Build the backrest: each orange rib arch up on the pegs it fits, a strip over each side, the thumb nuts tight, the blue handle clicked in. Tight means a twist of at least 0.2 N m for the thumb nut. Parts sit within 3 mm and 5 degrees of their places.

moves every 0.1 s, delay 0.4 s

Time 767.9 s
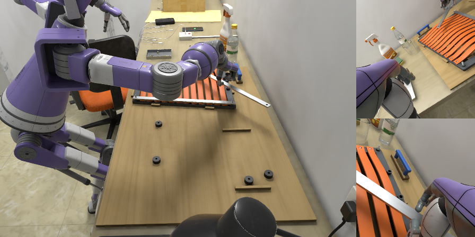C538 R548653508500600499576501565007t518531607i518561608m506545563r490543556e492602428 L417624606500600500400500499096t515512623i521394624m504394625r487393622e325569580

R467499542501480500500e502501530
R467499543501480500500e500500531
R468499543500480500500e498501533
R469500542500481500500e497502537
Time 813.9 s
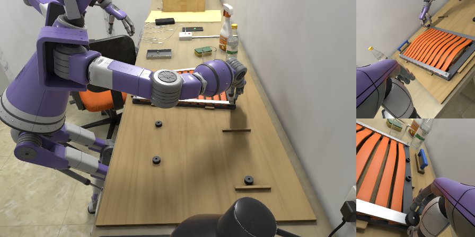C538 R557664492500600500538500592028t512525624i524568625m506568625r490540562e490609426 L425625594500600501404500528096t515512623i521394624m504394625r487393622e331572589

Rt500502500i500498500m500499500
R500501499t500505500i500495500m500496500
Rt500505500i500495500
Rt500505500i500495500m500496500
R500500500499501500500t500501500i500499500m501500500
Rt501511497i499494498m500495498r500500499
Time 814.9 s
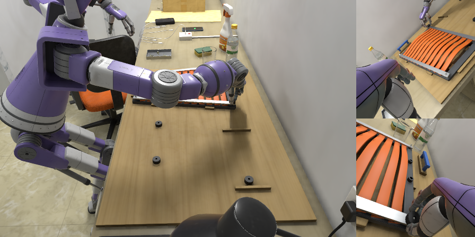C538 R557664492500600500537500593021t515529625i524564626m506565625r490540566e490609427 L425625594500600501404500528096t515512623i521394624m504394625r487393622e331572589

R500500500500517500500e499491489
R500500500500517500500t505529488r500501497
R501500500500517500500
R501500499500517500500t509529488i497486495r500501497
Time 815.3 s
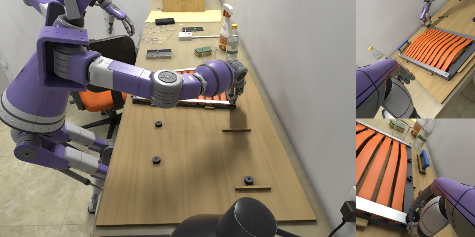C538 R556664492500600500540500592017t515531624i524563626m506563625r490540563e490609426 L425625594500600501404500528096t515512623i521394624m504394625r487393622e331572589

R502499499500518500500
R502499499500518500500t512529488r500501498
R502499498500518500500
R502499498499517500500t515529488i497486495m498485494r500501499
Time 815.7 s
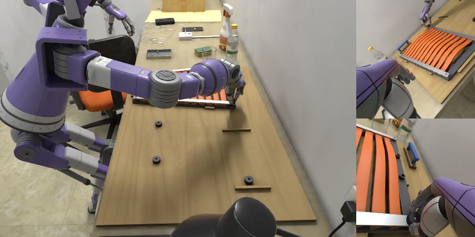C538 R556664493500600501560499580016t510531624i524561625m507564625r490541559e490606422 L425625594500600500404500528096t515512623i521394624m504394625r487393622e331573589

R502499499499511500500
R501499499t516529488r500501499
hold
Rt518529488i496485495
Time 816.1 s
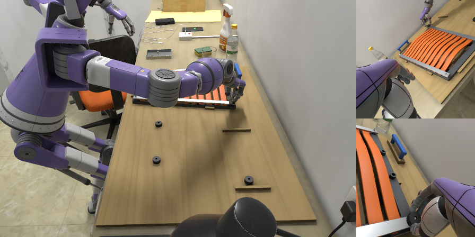C538 R556664492500600501578499563016t508532623i524562625m507564625r490542556e489604421 L425625594500600500404500528096t515512623i521394624m504394625r487393622e331573589

R501499499500501500500t514522492i497489496m500489495
Rt505508499i499496499m500496499
Rt499500500i500501500m500501500
Rt500499500i500501500m500502500
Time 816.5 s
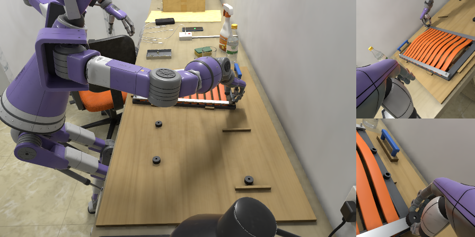C538 R556664492500600501583500556015t508532623i525562625m505563625r490543555e490604421 L425625594500600501404500528096t515512623i521394624m504394625r487393622e331573589

R500500500t500499500i500501500m500502500
Rt500498500i500502500m500502500
Rt501494499i499505499m500505500r500499502
Rt504494500m501503500r500499505
Rt506496501i499503500r500499506
Rt505499501r500499505
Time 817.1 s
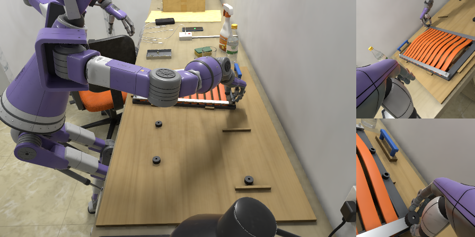C538 R557664492500600501584500555020t507530624i526564626m505565625r490543555e489604421 L425624594500600501404500528096t515512623i521394624m504394625r487393622e331573589

Rr500499505
Rt502501500r500499504
Rr500499503
Rt501500500
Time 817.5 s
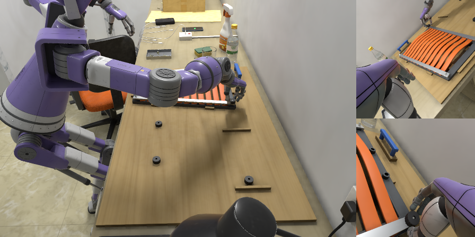C538 R557664492500600500584500555030t512524624i524569625m506569625r490542561e490604421 L425625594500600501404500528096t515512623i521394624m504394625r487393622e331573589

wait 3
R500497500t500497500i499503500m500503500
R500492499
R500478496i500502500
R500467490500501500500
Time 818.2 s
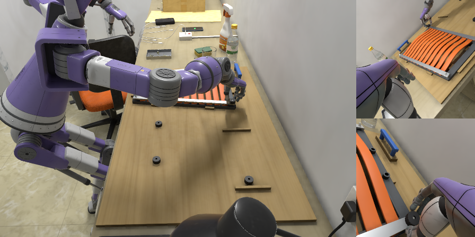C538 R557664492500600500584500555029t515525624i524569625m506569625r490540566e490604421 L425625594500600501404500528096t515512623i521394624m504394625r487393622e331573589

R500470473500503500500e494483479
R499484456500504500500
R499495445500505500500
R499499444500505501500
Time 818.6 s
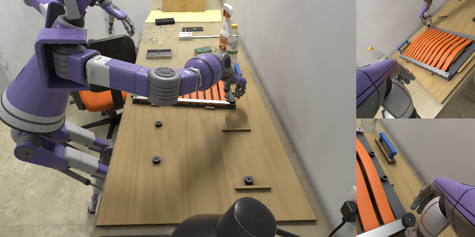C538 R557658491500600500584499555035t515522624i524572625m506572625r490540566e489603420 L425625594500600500404500528096t515512623i521394624m504394625r487393622e331573589

R499500444500505501500
R499501445500505500500
R499500444500505500500e479494471
R500500445500505500500
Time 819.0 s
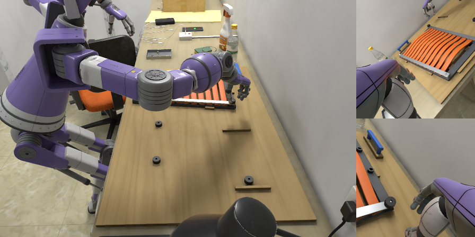C538 R556652476501600501586499550035t515522624i524572625m506572625r490540566e485598408 L425625594500600500404500528096t515512623i521394624m504394625r487393622e331572589

R500500443499505500500
R499500443499505500500
R499500444500505501500
R499501444500506501500
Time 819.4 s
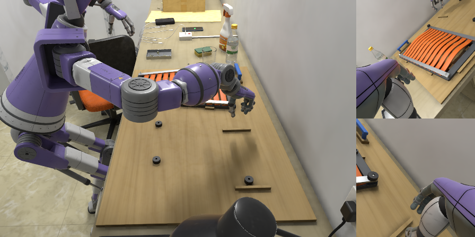C538 R555652451500600501590499543035t515522624i524572625m506572625r490540566e476597395 L425625594500600500404500528096t515512623i521394624m504394625r487393622e331572589

R500500445500506500500
R499500444500505500500
R499500444500505500500
R499502445500505500500
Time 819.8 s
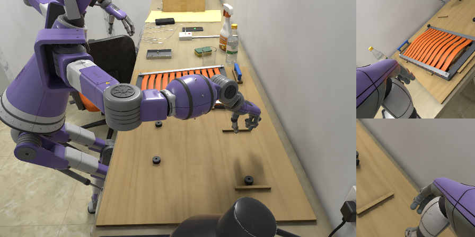C538 R554652427500600501593500537035t515522624i524572625m506572625r490540566e467597386 L425624594500600500404500528096t515512623i521394624m504394625r487393622e331573589

R500511452499505500500
R500520459499504500500
R500528475
R500530490500501500500
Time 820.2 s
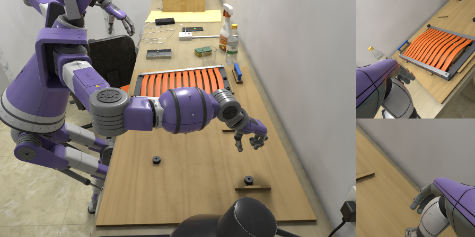C538 R554652407500600501595500530035t515522624i524572625m506572625r490540566e460596381 L425624594500600500404500528096t515512623i521394624m504394625r487393622e331573589

R500520500e502501502
hold
hold
hold
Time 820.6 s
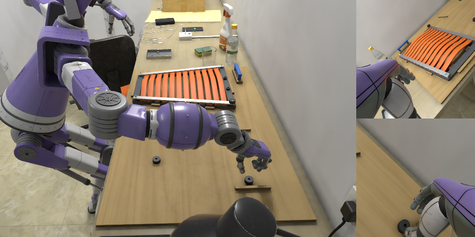C538 R554661390500600500597500525035t515522624i524572625m506572625r490540566e458598380 L425624594500600501404500528096t515512623i521394624m504394625r487393622e331573589

R501508499
R501516498
R501518499
R501514499
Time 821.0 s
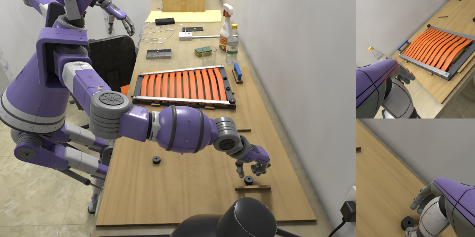C538 R553664390500600500597500525035t515522624i524572625m506572625r490540566e459598380 L425624594500600501404500528096t515512623i521394624m504394625r487393622e331573589

R501508499
hold
hold
hold
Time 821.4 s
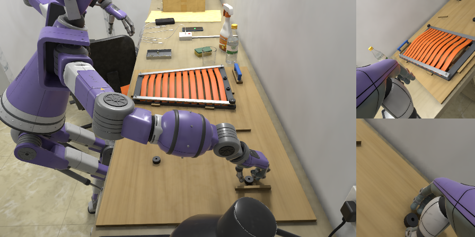C538 R554670390500600500597500525035t515522624i524572625m506572625r490540566e460600381 L425624594500600501404500528096t515512623i521394624m504394625r487393622e331573589

Rt500505500i500495500m500496500
R500499501
Rt500505500i500495500m500496500
Rt500504500i500495500m500496500
Rt500504500i500495500m500496500
Rt500504500i500495500m500496500
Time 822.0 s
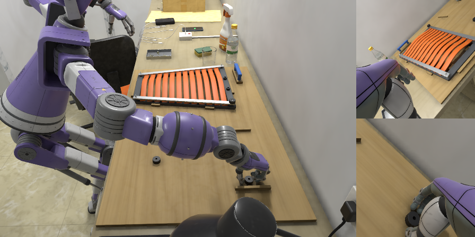C538 R554671390500600500597500525033t515523624i524570625m506571625r490540566e461601382 L425624594500600501404500528096t515512623i521394624m504394625r487393622e331573589

Rt500499500i499500500m500495500
Rm500498500
R500497500t501509498i499494499m500498499r500500499
R500490500t502518496i499491498m500496498r500500497
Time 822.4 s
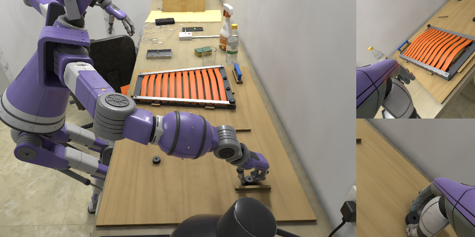C538 R554671390500600500597500525022t515528624i524564626m506565625r490540566e461600382 L425624594500600501404500528096t515512623i521394624m504394625r487393622e331573589

R500474500t501512497i500493498m500497498
R499461503500499500500t501512497i499492498m500496498r500500497
R492462515500496500500t502514496i499491497m500494498r500500497
R485469531500491500500t502516495i498490496m500494497
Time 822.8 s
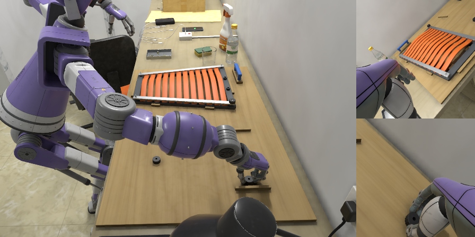C538 R554670390500600500597500525021t515527624i523564626m506563625r490540566e461600382 L425625594500600501404500528096t515512623i521394624m504394625r487393622e331573589

R478484542500488500500r500501497
R476493549500487500500t503518494i498489496m499493497
R474500551500486501500t503520493m499492497r500501497
R474501552501486501500t503521493i498488496
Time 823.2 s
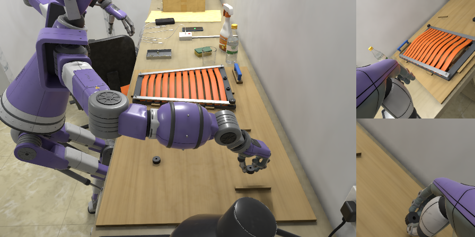C538 R554659391500600500597500526019t514529624i524563626m506563625r490540562e458597379 L425624594500600501404500528096t515512623i521394624m504394625r487393622e331573589

R474500551501486501500r500501498
R474500551501486501500
R474500552500486500500
R473501552500486500500e508499504
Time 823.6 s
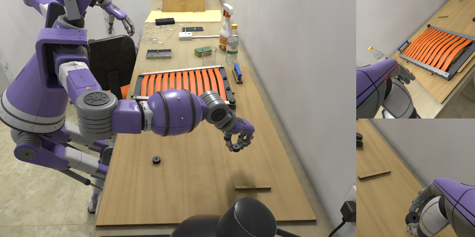C538 R544653411501600499590500544018t514530624i524563625m506563624r490541558e453595377 L425624594500600501404500528096t515512623i521394624m504394625r487393622e331573589

R473500552501486501500e511498506
R474500552501486501500
R474501552500486500500t503514496i498490497m500495498r500501499
R475500550500486500500
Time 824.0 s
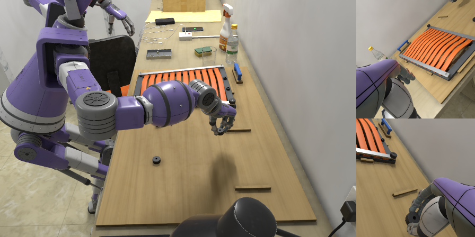C538 R535653430500600500581500559018t514530624i524563625m506563624r490542556e453596377 L425624594500600501404500528096t515512623i521394624m504394625r487393622e331573589

R474499551501486501500
R474500550501486501500
R474500550500486500500
R474500552500486500500e527502525
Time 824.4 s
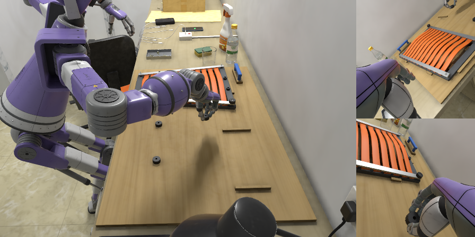C538 R523653454500600500566500575018t514530624i524563625m506563624r490543556e459596380 L425625594500600501404500528096t515512623i521394624m504394625r487393622e331572589

R474500552501486500500
R474500551501486500500
R477500546500487500500t503516495
R480500540500489500500t503515496m500495499
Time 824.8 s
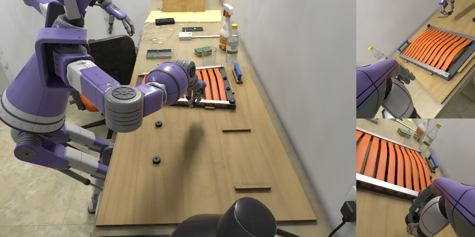C538 R512653475500600500550500587018t515530624i524563625m506563624r490543555e468598387 L425624594500600501404500528096t515512623i521394624m504394625r487393622e331572589

R487500525
R495500508t502515496
hold
hold
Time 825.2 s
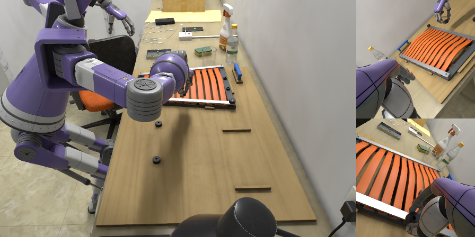C538 R502653495500600500532500595018t515530624i524563625m506563624r490543555e479600400 L425624594500600501404500528096t515512623i521394624m504394625r487393622e331573589

B499500500
B492501504
R500500500 B479503510
R498499500500499500500 B463504517
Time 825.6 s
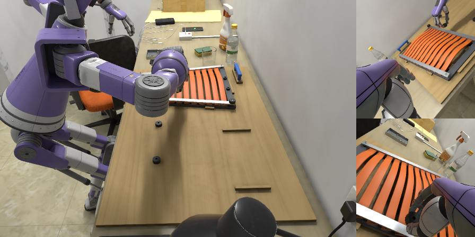C538 R499653502500600500527500596018t515530624i524563625m506562625r490543555e482601405 L425624594500600501404500528096t515512623i521394624m504394625r487393622e331573589

B450506522
B442507526
B438507528
B440507527
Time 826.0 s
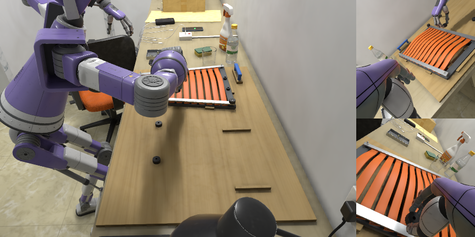C538 R497654503500600500526500597018t515530624i524563625m506562625r490543555e480601405 L421625594499600500404499527096t515512623i521394624m504394625r487393622e326573587

B447506524
B457505520
B471503514
B486502507
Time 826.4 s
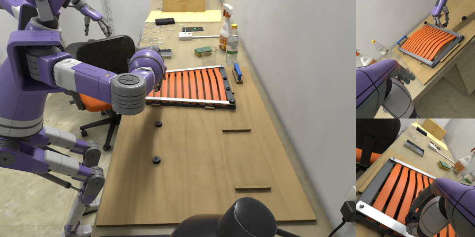C538 R472653506500600500518500598018t515530624i524563625m506563625r490543555e463601408 L391625592500600500402500520096t515512623i521394624m504394625r487393622e297573578

hold
hold
hold
hold
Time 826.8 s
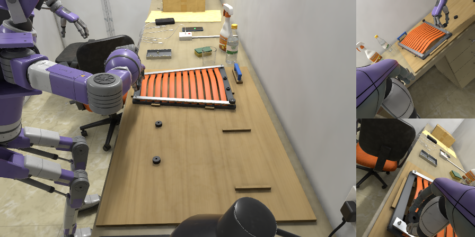C538 R452653507500600500512500599018t515530624i524563625m506563625r490543555e449601409 L365624588500600501401500514096t515512623i521394624m504394625r487393622e273573569

hold
hold
hold
R498510501
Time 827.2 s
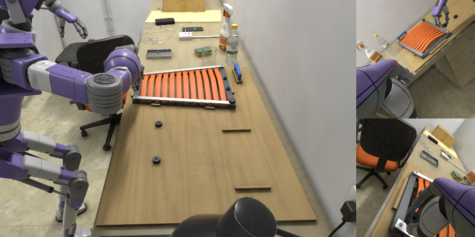C538 R452654508500600500512500599018t515530624i524563625m506563625r490543555e449601409 L365625588500600500401500514096t515512623i521394624m504394625r487393622e272573569

R496520501500501500500
R497520501
R499512500
R500507500
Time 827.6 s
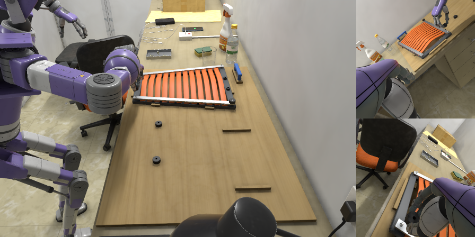C538 R452653508500600500512500599018t515530624i524563625m506563625r490543555e449601409 L365625588500600500401500514096t515512623i521394624m504394625r487393622e272573569

R500505500
R500504500
R500503500
hold
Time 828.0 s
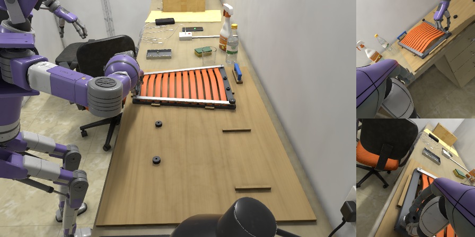C538 R451660508500600500513500599018t515530624i524563625m506563625r490543555e449604410 L365625588500600500401500514096t515512623i521394624m504394625r487393622e272573569

hold
hold
R500504500
R499507500500503500500
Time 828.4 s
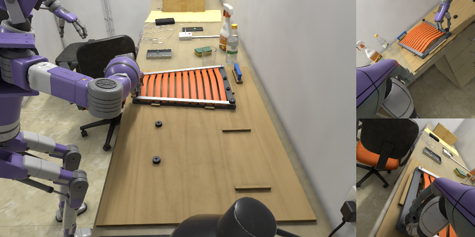C538 R451662508500600500513500599018t515530624i524563625m506563625r490543555e449605410 L365625588500600500401500514096t515512623i521394624m504394625r487393622e272573569

R499506500500519500500
R499504499499537500500t502516495m500495498
R500503499499549500500t503518494i498489497m500494497
R500503500500555500500t504520493i498488496m500493496
R500503500500558500500t504521494i498487496m500492497
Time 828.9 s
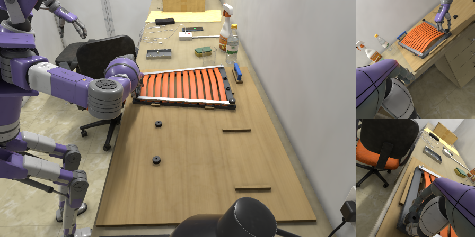C538 R450663508500600500514500599018t515529624i524563625m506562625r490543555e448606410 L365624588500600500401500514096t515512623i521394624m504394625r487393622e272573569

R500503500500558500500t504521493
R499502500500545499500e502518544
R499502500499523499500
hold
